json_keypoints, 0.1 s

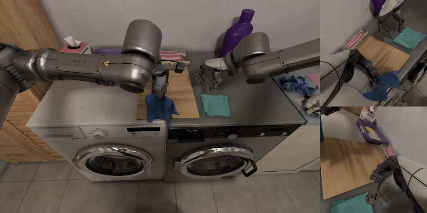R 640 -197 103, 0 0 -100, 73 68 0, 39, tips 14 23 134, 25 78 135, 6 79 135, -11 79 132. L 518 0 164, -17 3 -99, -95 25 17, 0, tips 18 -46 132, 25 -61 135, 6 -62 134, -11 -58 131. Base. Head 0 49. Camera 134 -1 547, 66 0 -76, 0 -100 0
{"right": {"points": [639.7, -197.3, 223.4, 618.1, -216.9, 103.3, 661.5, -176.6, 103.5], "thumb": [14.1, 23.1, 133.8], "index": [24.7, 78.3, 135.2], "middle": [6.4, 78.6, 135.0], "ring": [-11.3, 78.9, 131.6]}, "left": {"points": [538.0, -3.7, 282.0, 508.2, 2.6, 165.5, 527.2, -2.5, 162.1], "thumb": [18.0, -45.9, 132.2], "index": [24.9, -61.4, 134.9], "middle": [6.0, -62.4, 134.4], "ring": [-11.1, -57.8, 131.1]}, "base": [0.0, 0.0, 0.000], "head": [0.000, 0.851]}

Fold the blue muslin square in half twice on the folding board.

{"right": {"points": [639.6, -197.4, 223.5, 618.1, -216.9, 103.4, 661.4, -176.7, 103.7], "thumb": [14.4, 23.4, 133.8], "index": [24.7, 78.2, 135.2], "middle": [6.4, 78.7, 134.9], "ring": [-11.2, 79.1, 131.5]}, "left": {"points": [522.1, -4.6, 275.3, 487.6, -0.5, 160.0, 507.0, -3.2, 155.9], "thumb": [19.0, -59.3, 127.0], "index": [23.2, -51.2, 131.0], "middle": [5.9, -58.3, 132.6], "ring": [-11.1, -57.9, 130.9]}, "base": [0.1, 0.0, 0.000]}
